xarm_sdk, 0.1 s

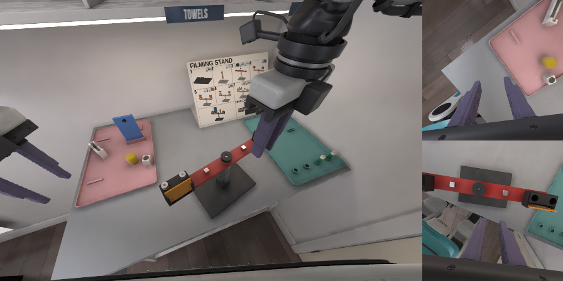R 340 -128 1112, 1 1 -100, 54 -84 -1, 25. L 300 340 1057, 0 0 -100, 98 -19 0, 45. Base. Head -3 48. Camera 149 -4 1354, 67 -3 -74, -5 -100 0
right.set_servo_cartesian([340.3, -127.8, 1112.2, -179.7, -0.7, 32.7])
right.set_gripper_position(165)
left.set_servo_cartesian([299.8, 340.2, 1056.6, 180.0, 0.1, 79.3])
left.set_gripper_position(302)
base.move(0.0, 0.0, 0.0)
head.move(-2.9, 48.0)

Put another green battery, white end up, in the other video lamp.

right.set_servo_cartesian([351.3, -168.3, 1108.2, -180.2, -0.4, 32.2])
left.set_servo_cartesian([299.8, 340.3, 1056.6, 180.0, 0.0, 79.3])
